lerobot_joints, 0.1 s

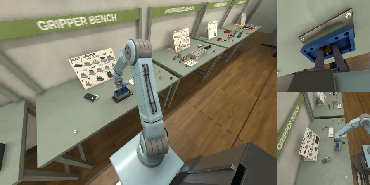R joints 26 37 21 106 -31 48 8, 550 -93 80, 0 0 -100, -26 -96 0, 22. Torso joints 456. Base. Camera 3 135 663, 54 -42 -73, -62 -78 0
{"j1.pos": 25.9, "j2.pos": 36.6, "j3.pos": 21.0, "j4.pos": 105.7, "j5.pos": -31.1, "j6.pos": 47.8, "j7.pos": 8.2, "grip.pos": 30, "t1.pos": 455.7, "forward.pos": 0.0, "left.pos": 0.0, "turn_left.pos": 0.0}

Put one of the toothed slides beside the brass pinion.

{"j1.pos": 26.4, "j2.pos": 35.0, "j3.pos": 21.5, "j4.pos": 104.8, "j5.pos": -31.1, "j6.pos": 50.0, "j7.pos": 6.3, "grip.pos": 40, "t1.pos": 455.7, "forward.pos": 0.0, "left.pos": 0.0, "turn_left.pos": 0.0}
